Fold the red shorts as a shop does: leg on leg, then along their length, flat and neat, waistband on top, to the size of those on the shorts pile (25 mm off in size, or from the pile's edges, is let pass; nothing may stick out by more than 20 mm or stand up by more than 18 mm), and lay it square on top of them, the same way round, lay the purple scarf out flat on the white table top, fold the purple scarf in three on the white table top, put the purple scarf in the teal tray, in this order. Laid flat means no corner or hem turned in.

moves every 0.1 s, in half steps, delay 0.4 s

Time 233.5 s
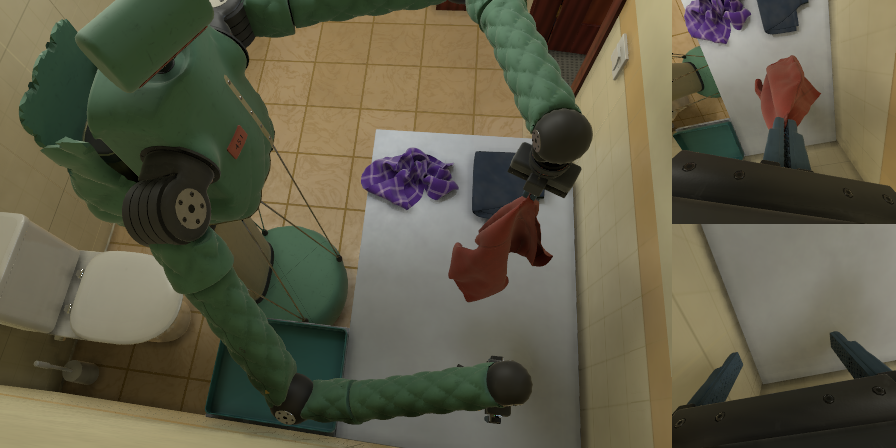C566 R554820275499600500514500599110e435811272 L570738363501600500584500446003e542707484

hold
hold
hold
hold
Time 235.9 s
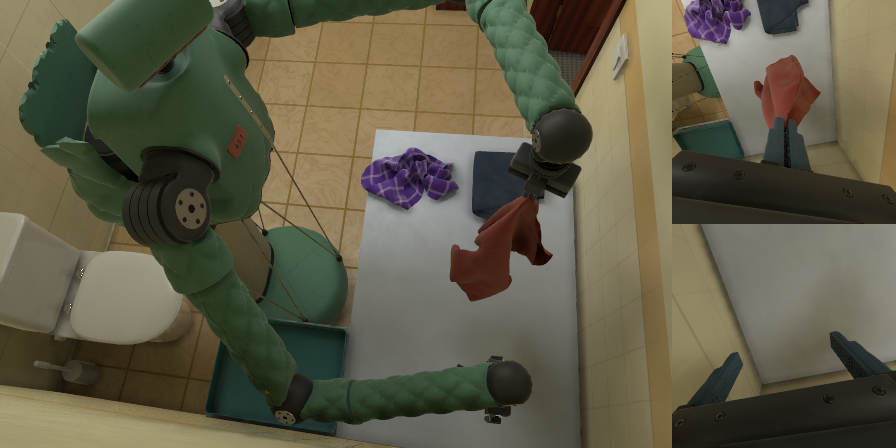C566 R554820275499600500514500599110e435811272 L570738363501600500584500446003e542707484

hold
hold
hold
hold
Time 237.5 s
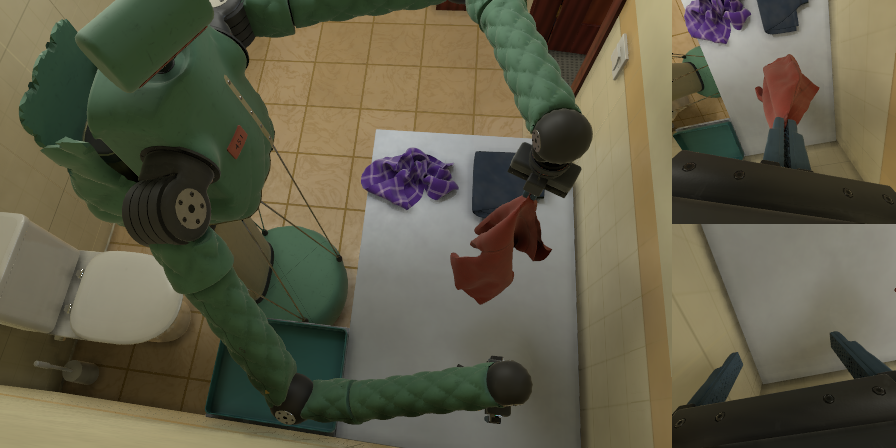C566 R554820275499600500514500599110e435811272 L570738363501600500584500446003e542707484

B506531483
B509543476
B511552471
B513557468
B513558468
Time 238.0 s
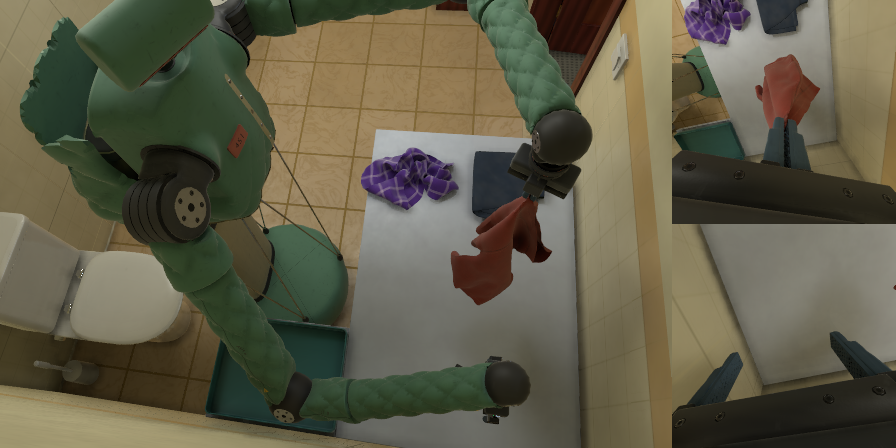C566 R553820275500600500515500599110e435811275 L570738362501600500583500444003e544707486

B512557468
B510551472
B509543477
B506532483
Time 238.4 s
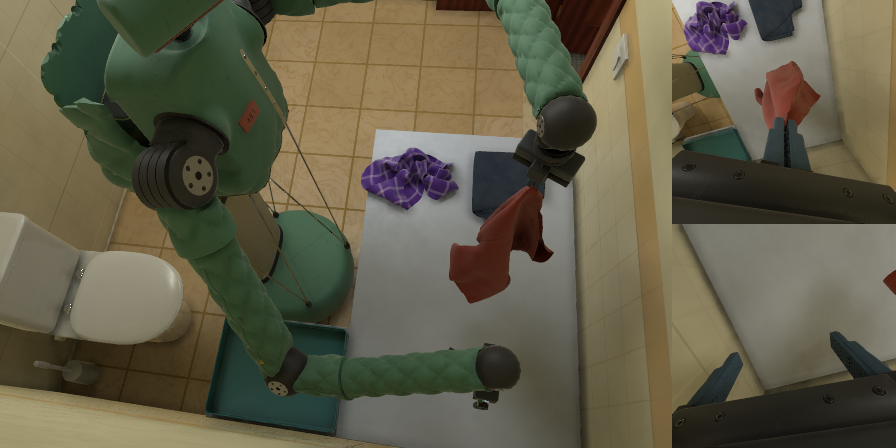C566 R549819283500600500523500597110e431811291 L573738370501600500579499438003e557707493

B504520489
hold
hold
hold
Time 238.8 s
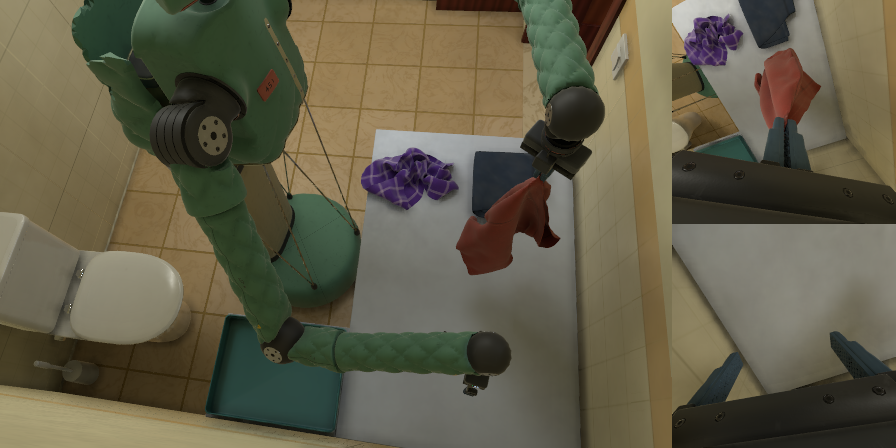C566 R546820290499600500531500595110e428811308 L577738374500600500573500432003e571707497

hold
hold
hold
hold
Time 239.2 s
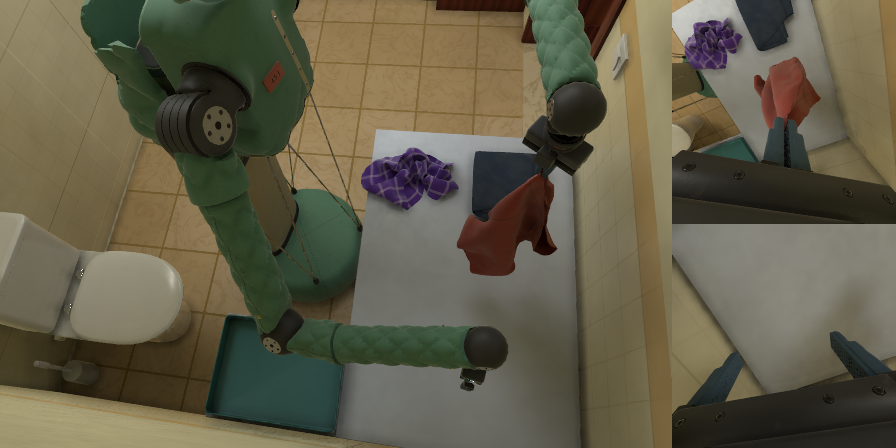C566 R545820291499600500533500594110e428811312 L578738375501600500572499430003e574707498

hold
hold
hold
L496496502
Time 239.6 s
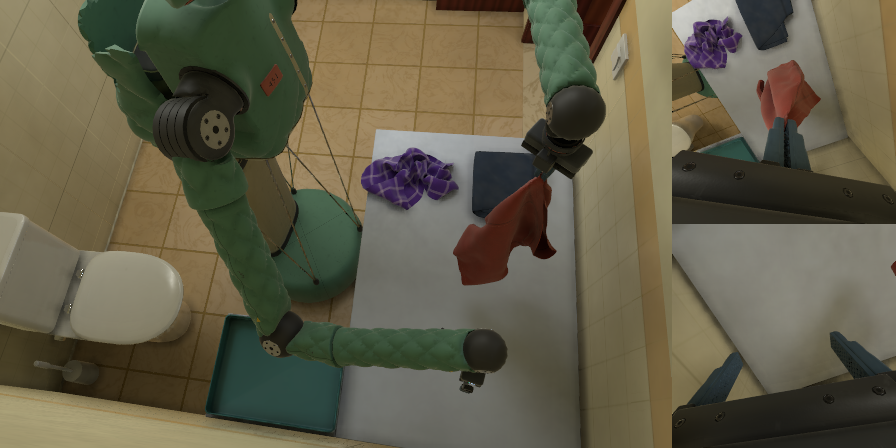C566 R545820291499600500533500594110e428811312 L578738374501600500572500430003e574707499

hold
hold
hold
hold
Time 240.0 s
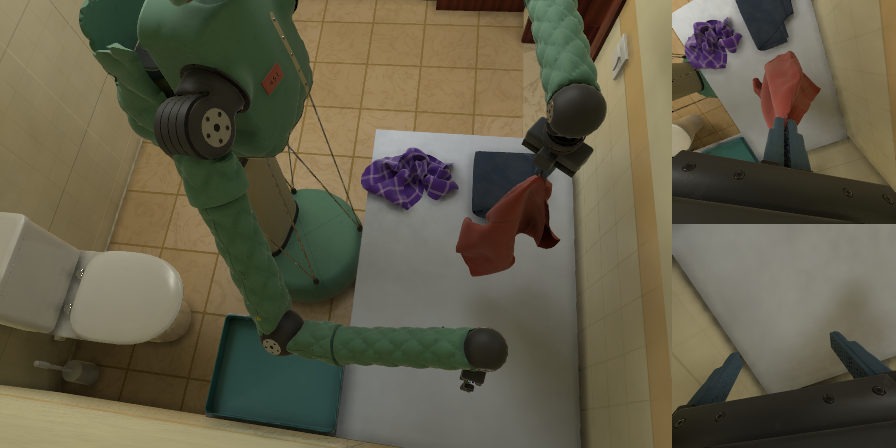C566 R545820291499600500533500594110e428811312 L578738374501600500572500430003e574707498

hold
R498496503
hold
hold
